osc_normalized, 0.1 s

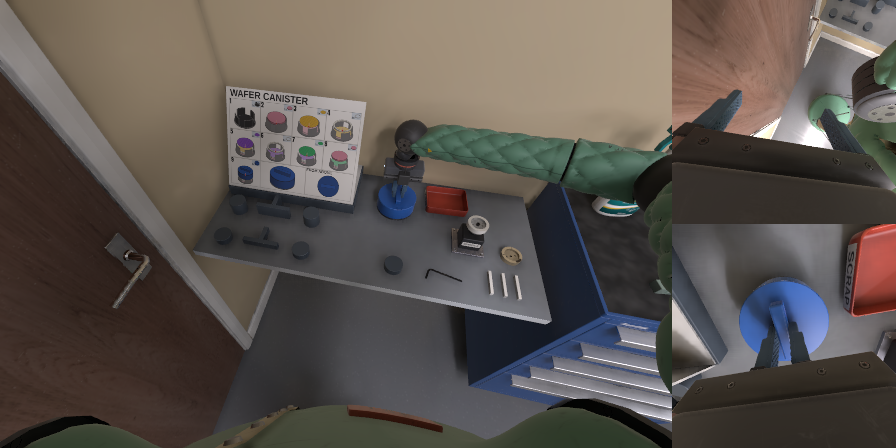R 785 -220 915, 0 0 -100, -16 -99 0, 15. L -9 453 1543, 47 19 -86, 0 -98 -22, 110. Base. Head -2 52. Camera 136 -5 1593, 62 -2 -79, -3 -100 0

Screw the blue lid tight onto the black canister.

[-0.006, 0.001, -0.007, 0.001, 0.003, -0.292, 1.00, 0.000, 0.000, 0.000, 0.000, 0.000, 0.000, -1.00, 0.000, 0.000, 0.000, 0.000, 0.000]
